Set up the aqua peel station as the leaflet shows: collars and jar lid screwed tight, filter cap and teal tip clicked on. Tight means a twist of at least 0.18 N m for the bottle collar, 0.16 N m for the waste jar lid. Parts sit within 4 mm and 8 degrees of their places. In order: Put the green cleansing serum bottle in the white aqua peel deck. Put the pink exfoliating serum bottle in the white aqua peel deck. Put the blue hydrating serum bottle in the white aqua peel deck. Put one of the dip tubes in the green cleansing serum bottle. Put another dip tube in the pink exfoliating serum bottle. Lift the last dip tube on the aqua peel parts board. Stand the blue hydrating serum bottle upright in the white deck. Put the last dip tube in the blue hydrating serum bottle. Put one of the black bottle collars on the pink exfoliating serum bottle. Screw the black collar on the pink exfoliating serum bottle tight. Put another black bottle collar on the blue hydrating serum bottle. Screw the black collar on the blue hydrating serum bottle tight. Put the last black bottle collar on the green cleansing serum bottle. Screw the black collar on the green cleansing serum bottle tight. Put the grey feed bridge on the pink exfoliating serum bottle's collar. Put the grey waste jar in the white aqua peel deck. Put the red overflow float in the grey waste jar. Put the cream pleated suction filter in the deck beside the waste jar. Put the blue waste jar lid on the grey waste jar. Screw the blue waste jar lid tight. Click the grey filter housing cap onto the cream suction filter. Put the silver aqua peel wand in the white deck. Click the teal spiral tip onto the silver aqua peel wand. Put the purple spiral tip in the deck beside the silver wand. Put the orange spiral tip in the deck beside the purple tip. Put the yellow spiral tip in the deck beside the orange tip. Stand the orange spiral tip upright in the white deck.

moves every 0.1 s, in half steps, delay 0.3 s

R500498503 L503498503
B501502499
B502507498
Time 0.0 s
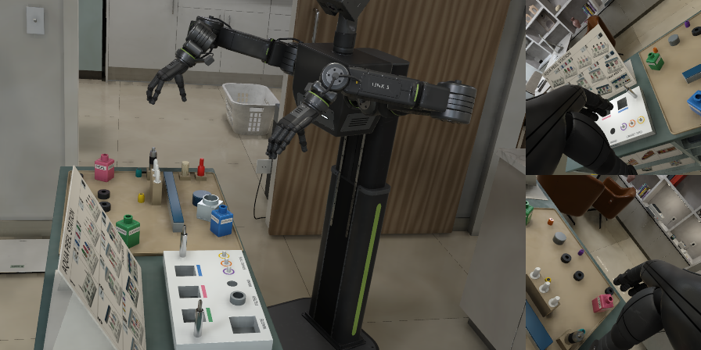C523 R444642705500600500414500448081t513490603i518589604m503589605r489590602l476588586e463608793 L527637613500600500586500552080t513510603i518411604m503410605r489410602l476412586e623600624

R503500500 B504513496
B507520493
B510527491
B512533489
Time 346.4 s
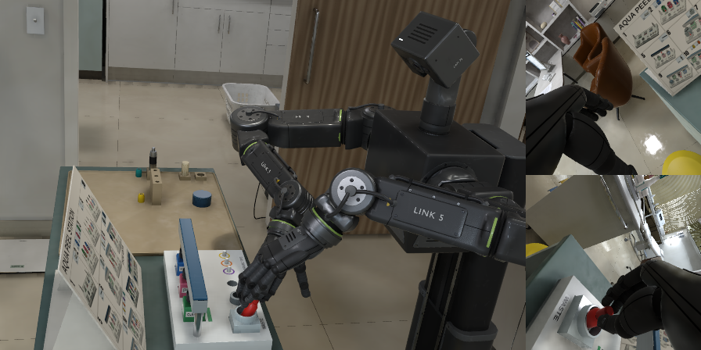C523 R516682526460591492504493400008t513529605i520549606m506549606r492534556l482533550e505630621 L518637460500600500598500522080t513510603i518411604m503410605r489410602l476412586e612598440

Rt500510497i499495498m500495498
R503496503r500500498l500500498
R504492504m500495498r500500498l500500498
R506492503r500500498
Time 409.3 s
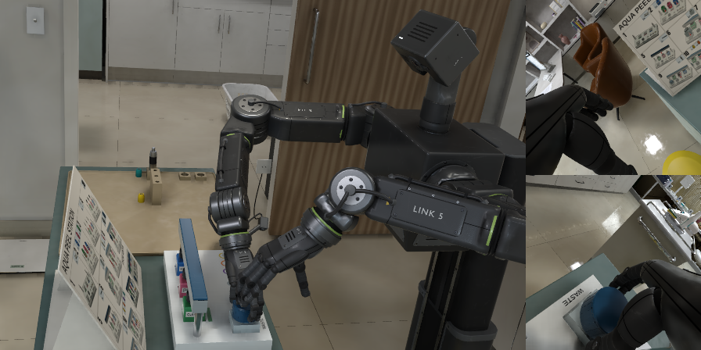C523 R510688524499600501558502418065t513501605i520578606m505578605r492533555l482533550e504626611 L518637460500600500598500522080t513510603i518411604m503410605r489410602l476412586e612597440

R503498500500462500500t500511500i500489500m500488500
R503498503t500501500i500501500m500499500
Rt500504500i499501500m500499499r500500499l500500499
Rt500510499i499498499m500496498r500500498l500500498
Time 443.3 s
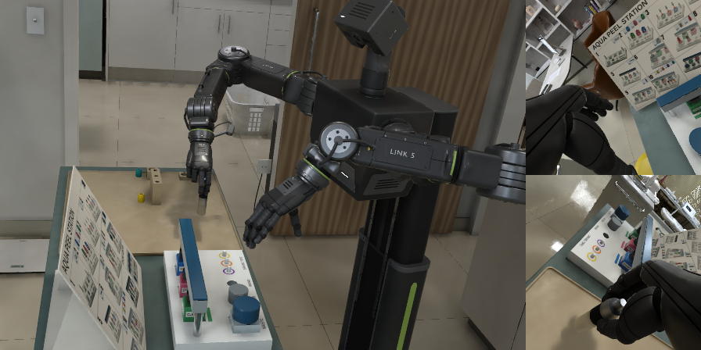C523 R481674622500600501513501401015t512525604i520553606m506551605r492536547l482535543e483614713 L518637506500600500591500541080t513510603i518411604m503410605r489410602l476412586e614597505

R552500374497494500500
R552502374497494500500
R550500375
R545502373e494504359
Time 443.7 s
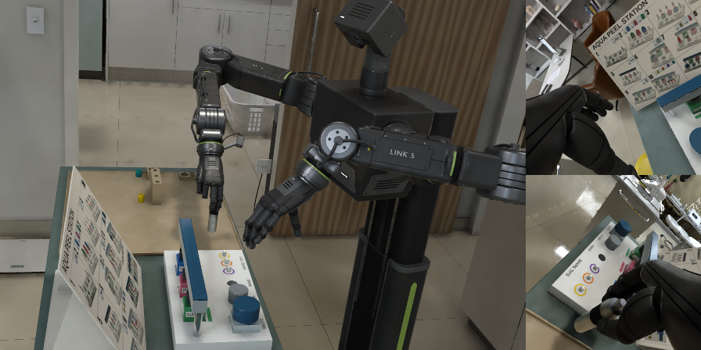C523 R489674599500600501517501402015t512525604i520553606m506551605r492536547l482535543e474611690 L518637506500600500591500541080t513510603i518411604m503410605r489410602l476412586e614597505

R543506376499498501500e504506363
R536510387e511508378
R530514405e515512400
R518520435
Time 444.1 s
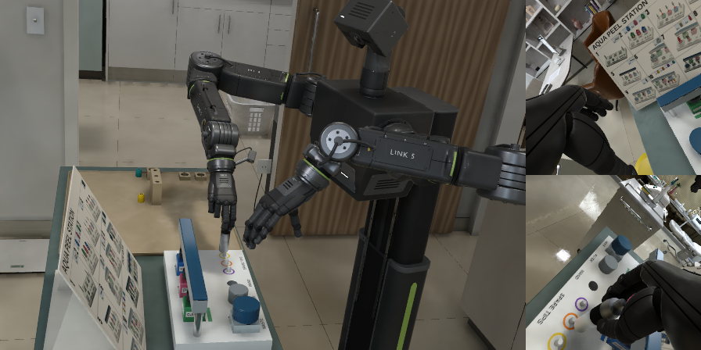C523 R497674577500600501520501402015t512525604i520553606m506551605r492536547l482535543e471611665 L518637506500600500591500541080t513510603i518411604m503410605r489410602l476412586e614597505

R511524464
R505518486t503510497i498492497
R501510496
hold
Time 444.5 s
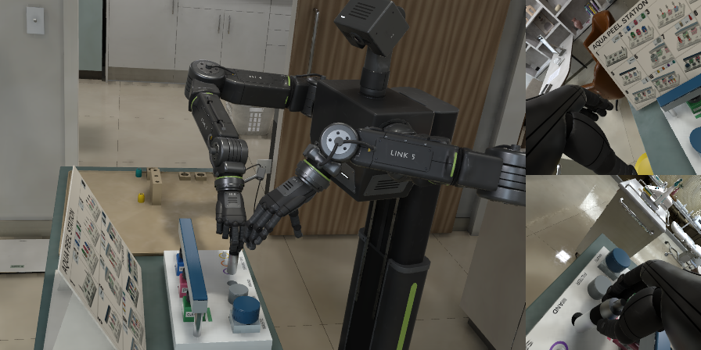C523 R502677561500600501521501402015t512525604i520553606m506551605r492536547l482535543e474614651 L518637505500600500591500541080t513510603i518411604m503410605r489410602l476412586e614597505

hold
hold
hold
R502498504
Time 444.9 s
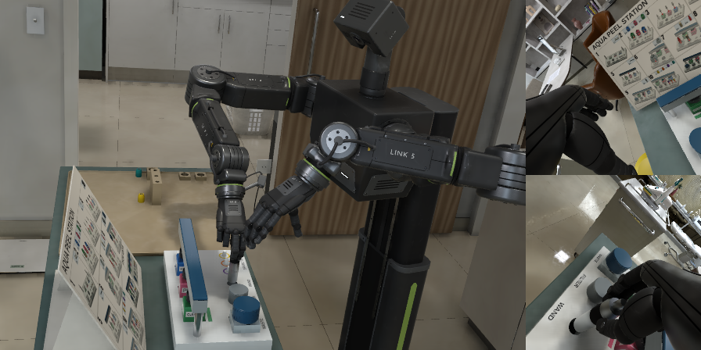C523 R502679560500600501520501402015t513524604i520553605m506551605r492536547l482535543e474615650 L518637506500600500591500541080t513510603i518411604m503410605r489410602l476412586e614597505

hold
R502500504499500499500t501511497m499499500
R500504503
R500506503498500496500
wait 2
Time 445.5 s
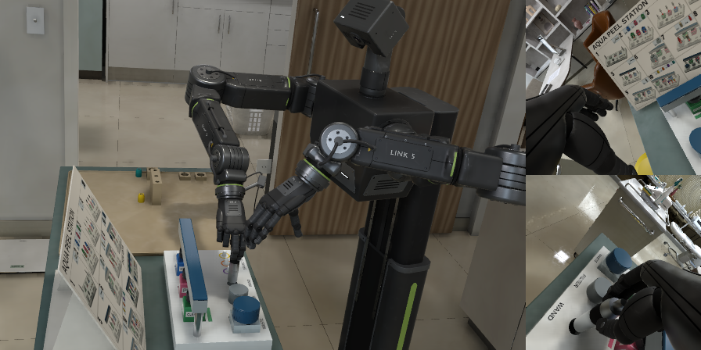C523 R502679560500600500520500402015t512525604i520553605m505551605r492536547l482535543e474615651 L518637506500600500591500541080t513510603i518411604m503410605r489410602l476412586e614597505

hold
hold
hold
R503500506
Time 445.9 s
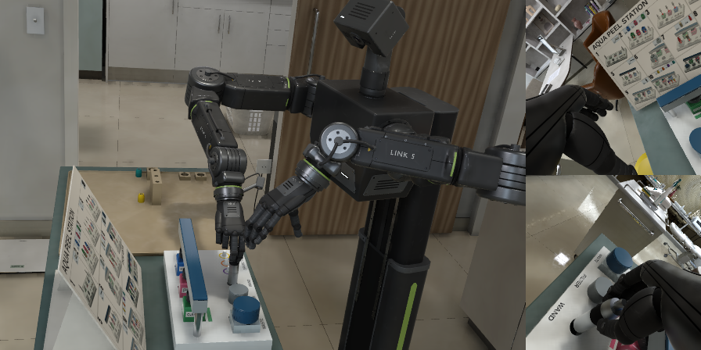C523 R502680560502600500520499402015t512525604i520553605m505551605r492536547l482535543e474616651 L518637506500600500591500541080t513510603i518411604m503410605r489410602l476412586e614597505

hold
hold
R502498504
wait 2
R502496504500500503500
R502496504502500504500
R502500504
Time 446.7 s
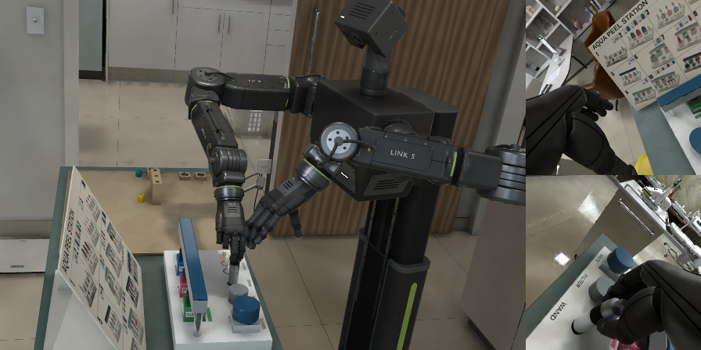C523 R502680560502600500520499402015t512525604i520553605m505551605r492536547l482535543e474616651 L518637506500600500591500541080t513510603i518411604m503410605r489410602l476412586e614597505

R500504503
R500506503
R500508503
R500510503
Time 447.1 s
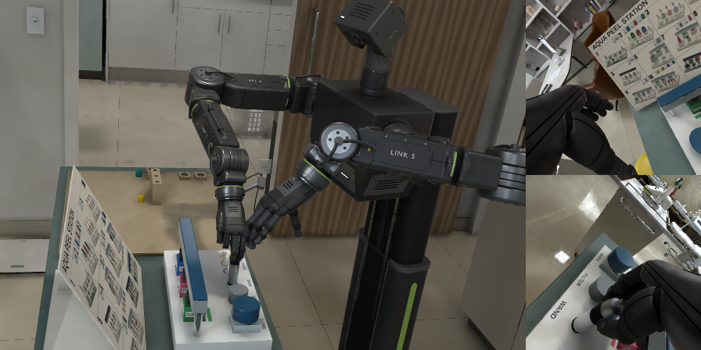C523 R502681560500600501520501402015t512525604i520553605m505551605r492536547l482535543e474616651 L518637506500600500591500541080t513510603i518411604m503410605r489410602l476412586e614597505

R500510503t501510497i499491497
R502506504
R502502504
hold
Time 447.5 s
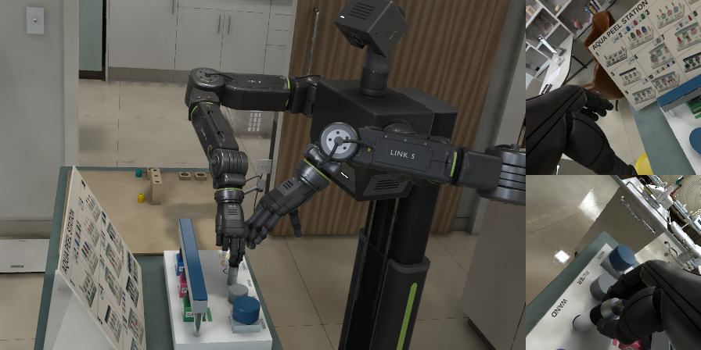C523 R502683560500600501520501402015t512525604i520553605m505551605r492536547l482535543e474617651 L518637506500600500591500541080t513510603i518411604m503410605r489410602l476412586e614597505

hold
R502506504
R502512504499500501500
R503520503
R503522503
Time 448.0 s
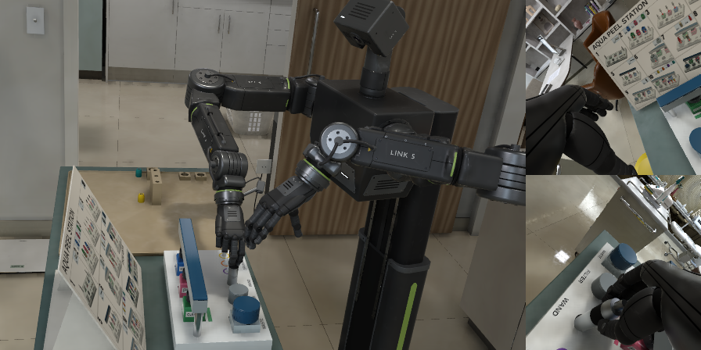C523 R502683560500600501520501402014t511525604i520553605m505551605r492536547l482535543e474617651 L518637506500600500591500541080t513510603i518411604m503410605r489410602l476412586e614597505

R503520503
R502516504
hold
R500504503
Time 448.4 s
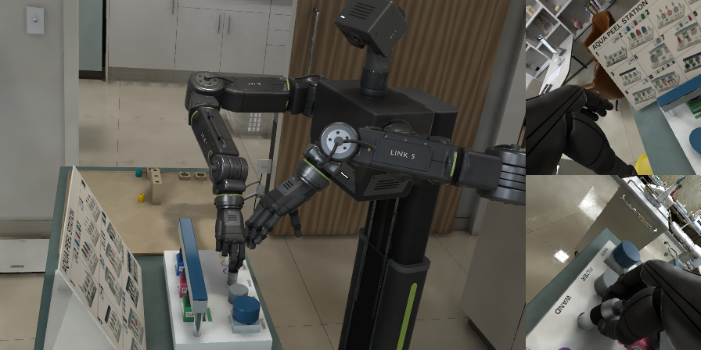C523 R502687560500600500520500402014t511525604i520552605m505551605r492536547l482535543e474620650 L518637506500600500591500541080t513510603i518411604m503410605r489410602l476412586e614597505

hold
hold
Rt501505499i499496499
R501498501t501500500i500500501m500499500
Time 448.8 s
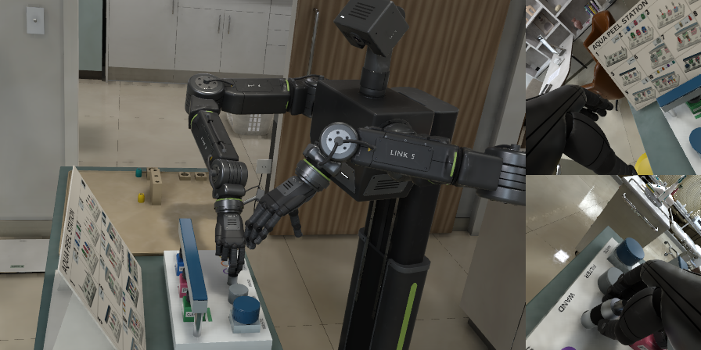C523 R502688561500600500520500402015t511525604i520552605m505551605r492536547l482535543e474621650 L518637506500600500591500541080t513510603i518411604m503410605r489410602l476412586e614597505

Rt500499500i500501500m500501500
R500496503t500499500i500502500m500502500
R500480503t500498500i500502499m500503500
R502460504t500501500i500499500m500501500
R502438504t500496500i500505500m500506500r500500501l500500501e499460507
R499426510t501490500i500511500m500512500r500498503e499452513
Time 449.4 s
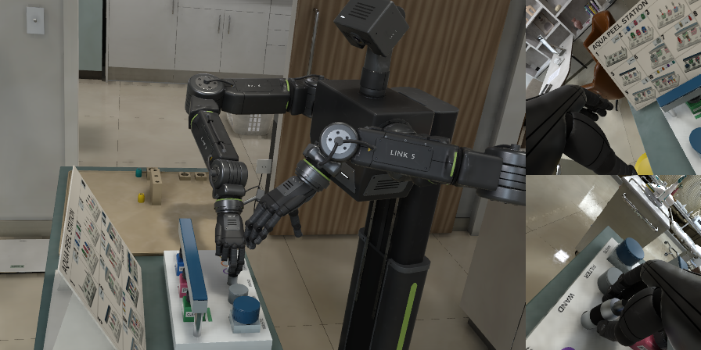C523 R502688560500600500520500402018t511523604i520555606m505553605r492536547l482535543e474620650 L518637505500600500591500541080t513510603i518411604m503410605r489410602l476412586e614597505

R489434527500502500500t501490500i500512500m500512500r500499503l500498504e494458533
R476452553500506500500t501493500r500499505l500499503e490470558
R460472580500510500500r500499504l501498503e487480586
R446484600500514500500r500500503l501499502e489488607
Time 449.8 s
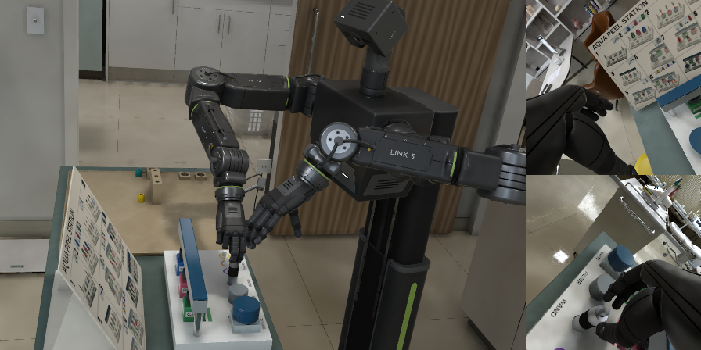C523 R501678561499600500520500402033t512516604i520562606m505562605r492535549l482535544e473613653 L518637506500600500591500541080t513510603i518411604m503410605r489410602l476412586e614598505

R441494614501514499500m501501500r500500502l501499502e495494618
R442502623501514499500r500500502e503500630
R441504624501514499500l500500501e513502628
R441502624501516499500
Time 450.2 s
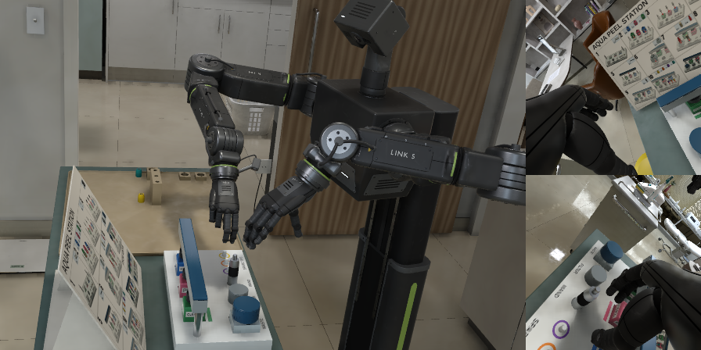C523 R494673575499600499514499401043t512512604i520567606m505567605r492534553l482532548e471610671 L518637506500600500591500541080t513510603i518411604m503410605r489410602l476412586e614597505

R439506626501516499500
R439510629501516501500l500501501
R439512629501514501500
R439512626503514500500e556514608
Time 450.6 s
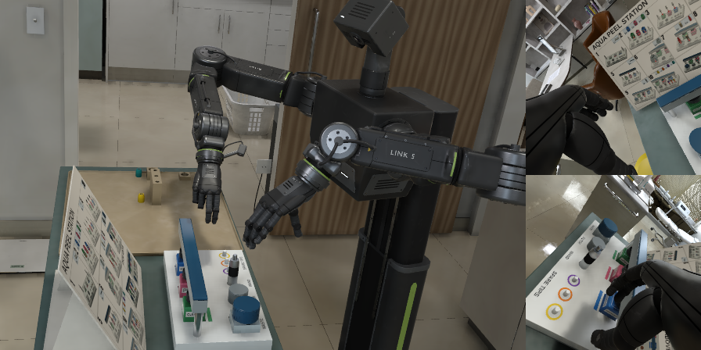C523 R483673596500600499505499400043t512511604i520567606m506567605r492534555l482532549e475611694 L518637506500600500591500541080t513510603i518411604m503410605r489410602l476412586e614598505

R436512623501516499500e561514599
R435512622501516499500
R436512623503516500500
R438516625503516500500
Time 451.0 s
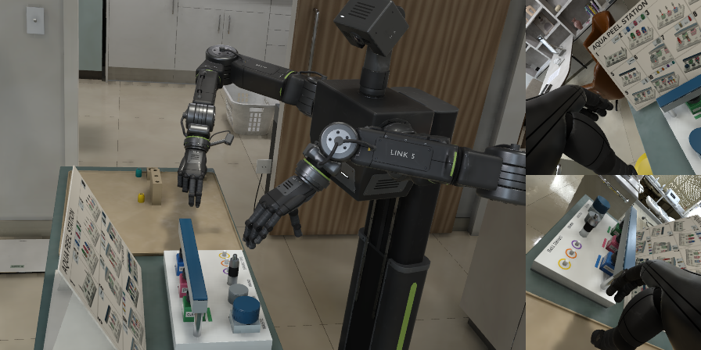C523 R472675618500600499496499400043t512511604i520567606m506567605r492534555l482533550e485614715 L518637506500600500591500541080t513510603i518411604m503410605r489410602l476412586e614598505

R439518626503516500500
R438518625500516500500
R435518625501514501500
R432516622501514501500
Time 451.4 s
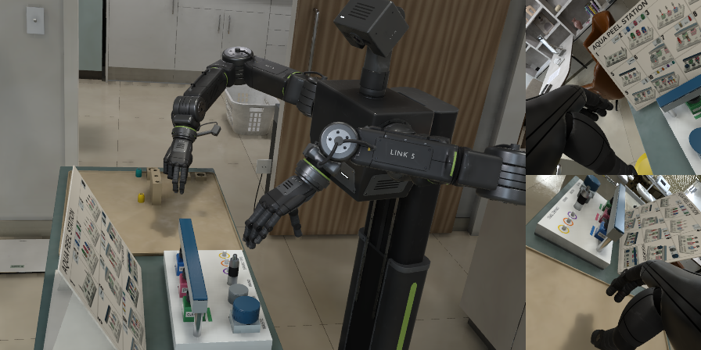C523 R461677639500600500486500401043t512511604i520567606m506567605r492534555l482533550e496618729 L518637506500600500591500541080t513510603i518411604m503410605r489410602l476412586e614598505

R435516622503516500500
R435516622501516501500
R439518623501516501500
R439518626501516501500
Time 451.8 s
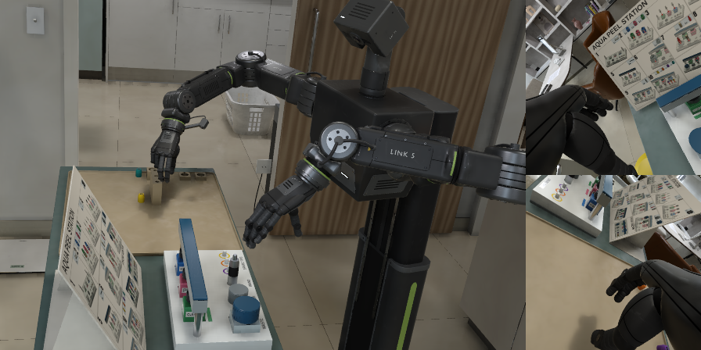C523 R450680660500600499477499403043t512511604i520567606m506567605r492534555l482533550e505621735 L518637506500600500591500541080t513510603i518411604m503410605r489410602l476412586e614598505

R442518626503516500500
R442520626501516501500
R443524621501516501500
R444528617501516501500e474500484
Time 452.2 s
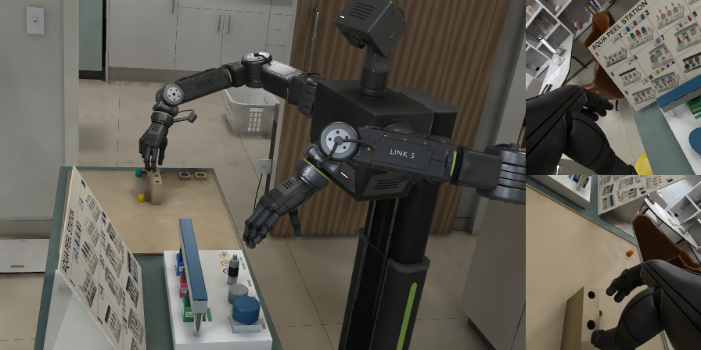C523 R438683682500600499468499405043t512511604i520567606m506567605r492534555l482533550e508621737 L518637506500600500591500541080t513510603i518411604m503410605r489410602l476412586e614598505

R450534606503516500500e465498479
R459542590503514500500
R472544561
R483542533
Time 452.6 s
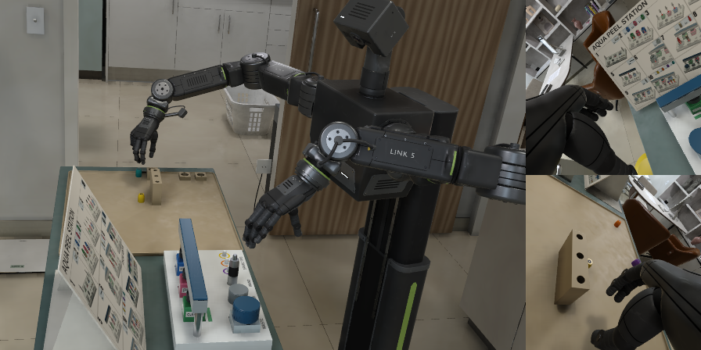C523 R428688703500600499459499409043t512511604i520567606m506567605r492534555l482533550e504622735 L518637506500600500591500541080t513510603i518411604m503410605r489410602l476412586e614597505

R492530512501502501500
hold
hold
hold
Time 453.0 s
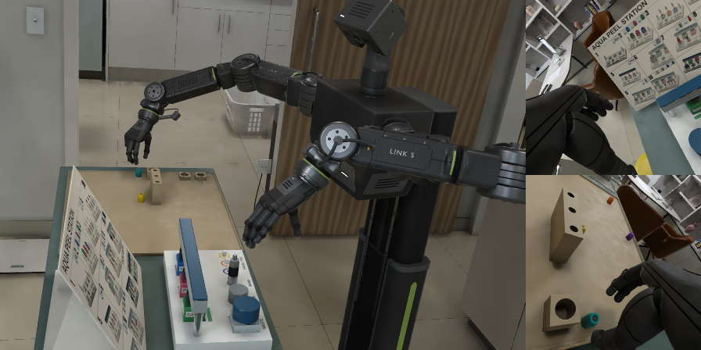C523 R423695713501600500455500411043t512511604i520567606m506567605r492534555l482533550e499624731 L518637506500600500591500541080t513510603i518411604m503410605r489410602l476412586e614597505

R503498500
hold
hold
R503498497
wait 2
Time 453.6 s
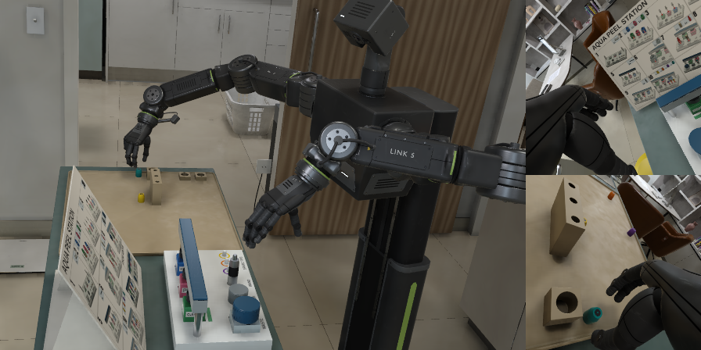C523 R423696713500600500454500411043t512511604i520567606m506567605r492534555l482533550e499624730 L518637506500600500591500541080t513510603i518411604m503410605r489410602l476412586e614597505

hold
R503506494
R504518493
R504528493
R503534497
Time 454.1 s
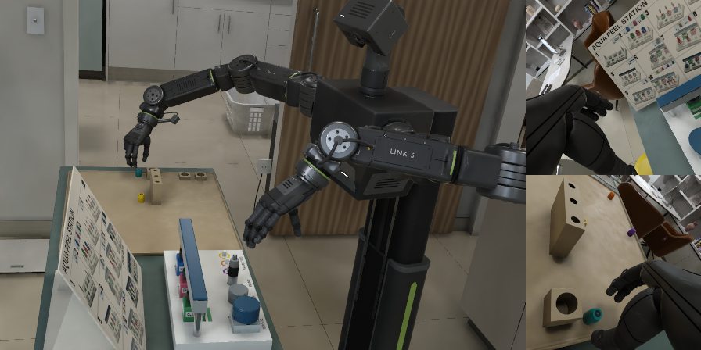C523 R423696713500600500454500411043t512511604i520567606m506567605r492534555l482533550e499624730 L518637506500600500591500541080t513510603i518411604m503410605r489410602l476412586e614597505

R501532499
R500528500
R501518499
hold
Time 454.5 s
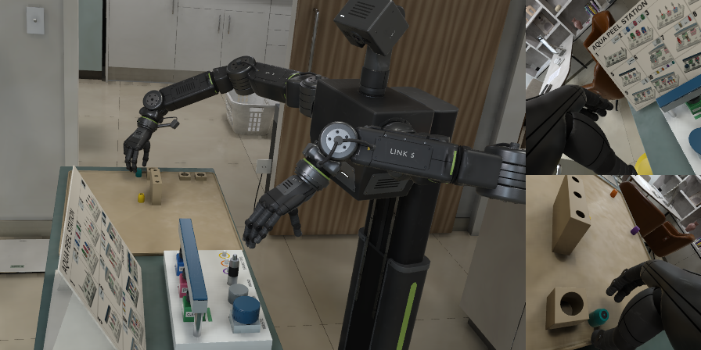C523 R423702712500600500454500411043t512511604i520567606m506567605r492534555l482533550e497626729 L518637506500600500591500541080t513510603i518411604m503410605r489410602l476412586e614597505

hold
Rt501503500i500497500m500497500
R501502501t501508500i500491500m500492500
Rt501512500i500488500m500488500
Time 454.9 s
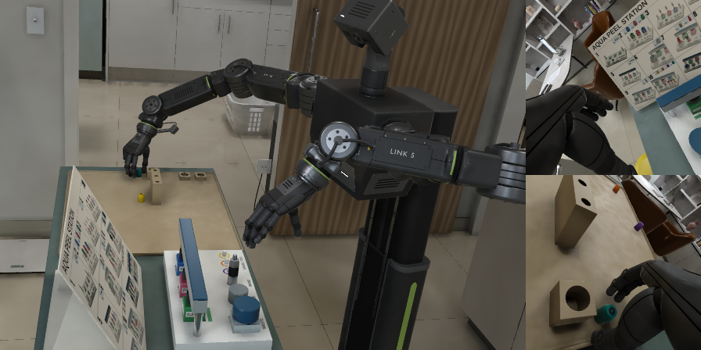C523 R423704712500600500454500411043t512511604i520567606m506567605r492534555l482533550e496627728 L518637506500600500591500541080t513510603i518411604m503410605r489410602l476412586e614597505

Rt501512500i500487500m500488500
Rt501511500i499493500m500489500
Rt500509500i499493500m500495500
Rt500499500i500497500m500499500
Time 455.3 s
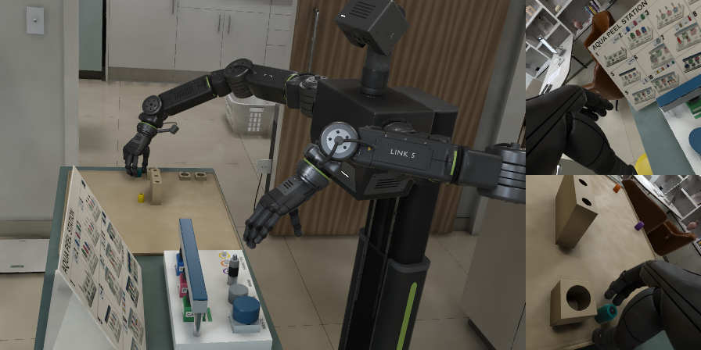C523 R423704712500600500454500411026t512518604i520557606m506558605r492534555l482533550e496627728 L518637506500600500591500541080t513510603i518411604m503410605r489410602l476412586e614597505

Rt500503498i500495498m499498498r500500499l500500499
R503496500t501507497i499494497m499496498r500500497l500500498
R501486501l501500498
R500476500t502508498i499495499r500500498l501500498
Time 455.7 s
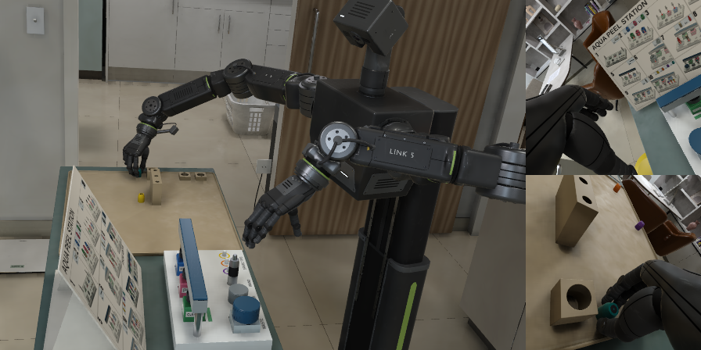C523 R423705712500600500454500411015t512524605i520551606m506551605r492534555l482533550e496627728 L518637506500600500591500541080t513510603i518411604m503410605r489410602l476412586e614597505

R501468501r500500498l501500498
R504468501r500500498l500500498
R503476500r500500498l500500498
R503488500
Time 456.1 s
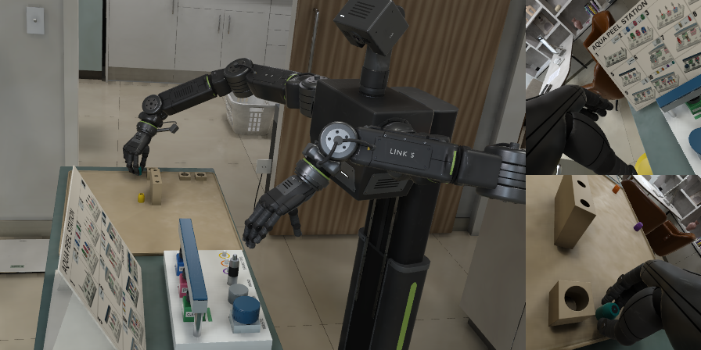C523 R423702712500600500454500411012t512525604i520550605m505549604r492534552l483533548e497626729 L518637506500600500591500541080t513510603i518411604m503410605r489410602l476412586e614597505

Ri499494498r500500498l500500498
hold
hold
R506480497m500497499r500501499l500501499
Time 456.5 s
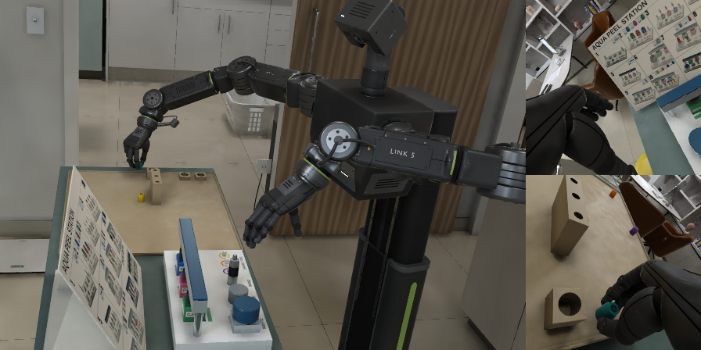C523 R423699712500600500454500411012t513525604i520550606m505549604r492534550l482533545e498625730 L518637506500600500591500541080t513510603i518411604m503410605r489410602l476412586e614597505

R511462488500498500500
R521440465500494500500
R536430440500490500500
R547434416500486500500m500498499r499501499l500501499
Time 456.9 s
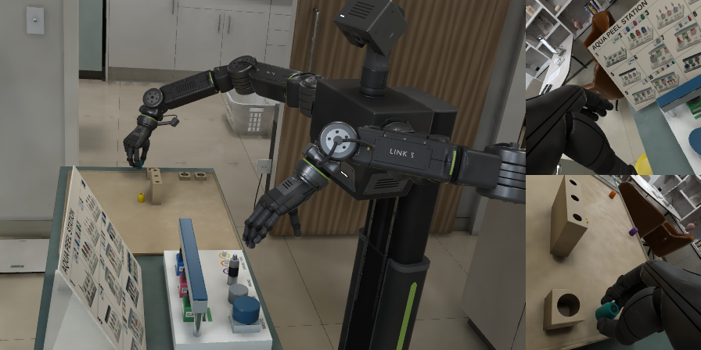C523 R423696711500600500455500411011t513525604i520550606m505548604r492535548l482534544e499624731 L517637506500600500591500541080t513510603i518411604m503410605r489410602l476412586e614597505

R556446400500484500500
R562458391500484500500
R566464387499484499500
R567468382499484499500
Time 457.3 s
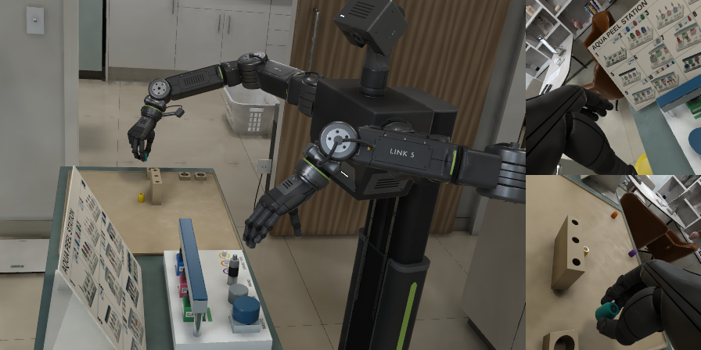C523 R430686699500600501461501408011t513525604i520550606m505548604r491536547l482535543e506621736 L518637506500600500591500541080t513510603i518411604m503410605r489410602l476412586e614597505

R567472379499484499500
R568478378499484499500
R568484378497484500500
R567482377497484500500
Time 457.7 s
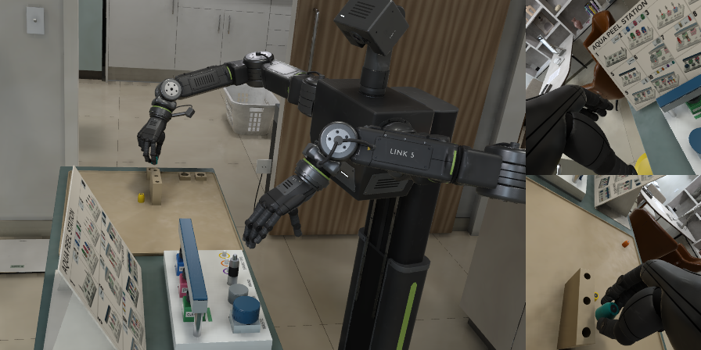C523 R441680679500600501470501405011t513525604i520550606m505548604r491536547l482535543e508621737 L518637506500600500591500541080t513510603i518411604m503410605r489410602l476412586e614597505

R567478377499484499500
R565476378499486499500
R564478382499486499500e447486457 Le500500500
R564480382499484499500
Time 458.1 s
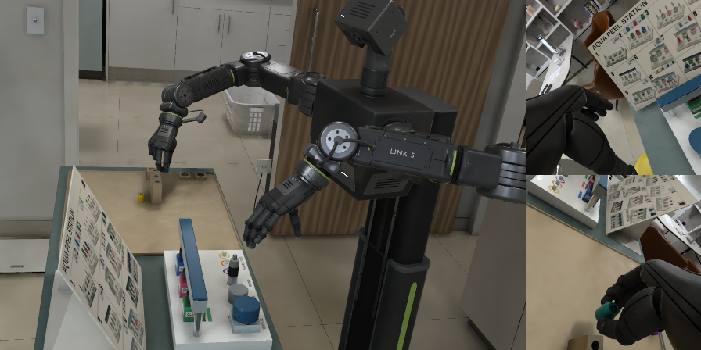C523 R452677657499600501479501402011t513525604i520550606m505548604r491536547l482535543e504620734 L518637506500600500591500541080t513510603i518411604m503410605r489410602l476412586e614597505

R563480381499484499500
R564482382499484499500
R566484384497486500500
R564488385497486500500e437482412
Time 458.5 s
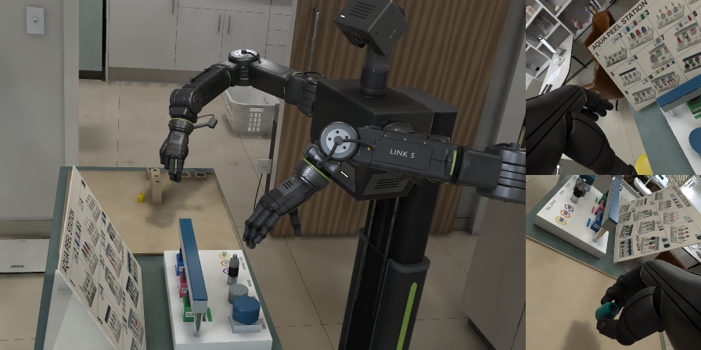C523 R463673636500600501488501401011t513525604i520550606m505548604r491536547l482535543e493618726 L518637506500600500591500541080t513510603i518411604m503410605r489410602l476412586e614597505

R564492385497486500500
R563496384500484500500
R564496382500484500500
R563496381499484499500e453490379
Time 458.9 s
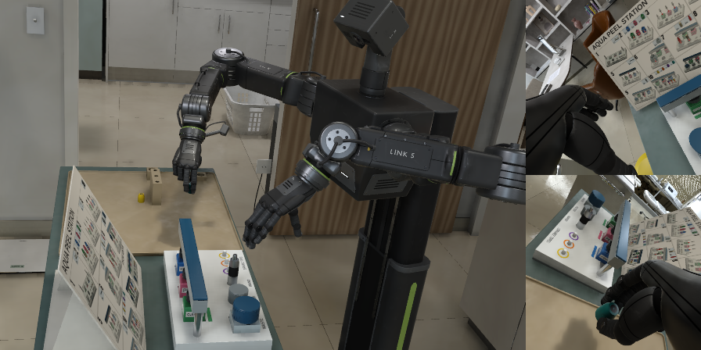C523 R474671615500600501497501400011t513525604i521550606m505548604r491536547l482535543e482615711 L518637506500600500591500541080t513510603i518411604m503410605r489410602l476412586e614597505

R561496380497486500500e463490371
R561496380497486500500e473494367
R563496381497486500500e483498368
R561498380497486500500e493502369
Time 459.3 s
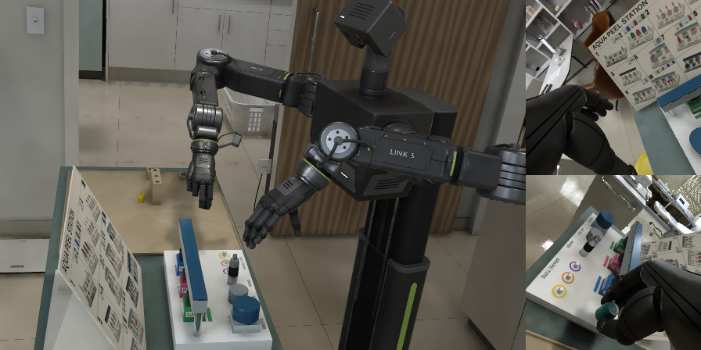C523 R484670594500600501506501400011t513525604i521550606m505548604r491536547l482535543e473613690 L518637506500600500591500541080t513510603i518411604m503410605r489410602l476412586e614597505

R558504383497486500500e503504370
R555510393499486501500e510512379
R547516410499488501500e514520399
R534522442e511522434
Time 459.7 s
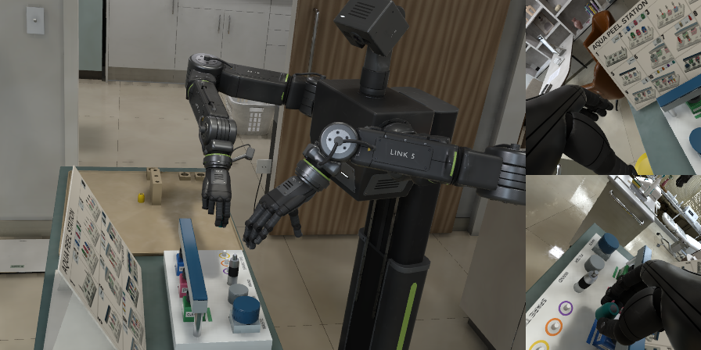C523 R495670573500600501515501401011t513525604i521550606m505548604r491536547l482535543e471612666 L518637506500600500591500541080t513510603i518411604m503410605r489410602l476412586e614597505

R518526471497496500500e508518461
R508520491e504514484
hold
hold
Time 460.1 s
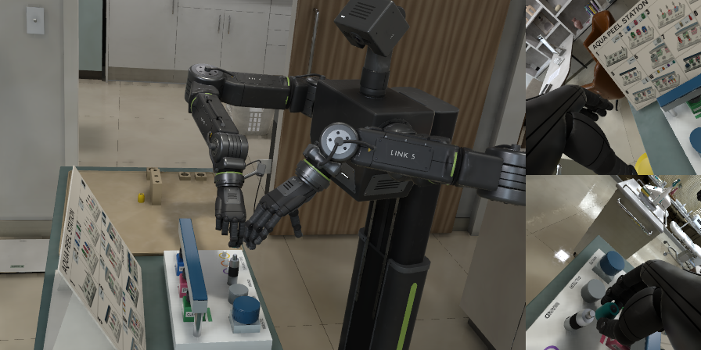C523 R501674560500600501520501402011t513525604i521550606m505548604r491536547l482535543e473615652 L518637505500600500591500541080t513510603i518411604m503410605r489410602l476412586e614597505

hold
hold
hold
R499500504
